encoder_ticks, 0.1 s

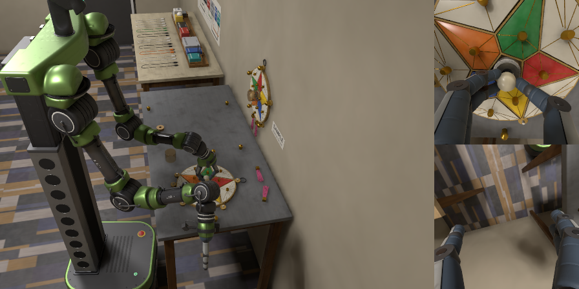R joints 20 18 102 -38 -101 -123, 520 -450 972, 0 0 -100, 0 100 0, 126, tips 0 -75 146, 12 74 147, -12 74 147. L joints -28 9 95 -22 -70 -143, 535 19 861, -1 -2 -100, 99 12 -1, 19, tips 0 21 145, 12 -16 146, -12 -16 146. Torso joints 668. Base. Camera 487 -1216 2110, 6 76 -64, 100 -4 4
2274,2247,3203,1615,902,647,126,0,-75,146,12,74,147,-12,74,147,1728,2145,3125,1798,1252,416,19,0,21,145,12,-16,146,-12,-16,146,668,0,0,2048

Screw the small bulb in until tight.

2274,2247,3203,1615,902,647,126,0,-75,146,12,74,147,-12,74,147,1729,2145,3126,1799,1252,415,22,0,23,145,12,-18,147,-12,-18,146,668,0,0,2048
